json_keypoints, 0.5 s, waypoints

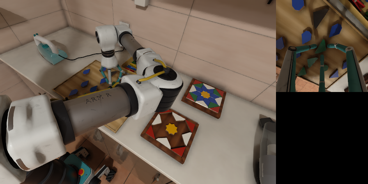R 525 -45 36, 0 0 -100, 10 -99 0, 44, tips 0 -28 200, 24 14 200, -24 14 200. Base. Camera 144 -430 598, 56 31 -76, 54 -84 5
{"arm": {"points": [524.5, -45.3, 155.6, 521.2, -13.5, 35.6, 527.8, -76.8, 35.5], "thumb": [0.0, -28.3, 199.5], "index": [24.4, 13.9, 199.7], "middle": [-24.2, 14.4, 199.8]}, "base": [0.0, 0.0, 0.000]}

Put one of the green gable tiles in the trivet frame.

{"arm": {"points": [525.2, -45.7, 139.3, 522.5, -22.0, 19.3, 527.8, -68.7, 19.2], "thumb": [0.0, -19.7, 199.5], "index": [16.1, 9.2, 199.7], "middle": [-15.9, 9.4, 199.8]}}
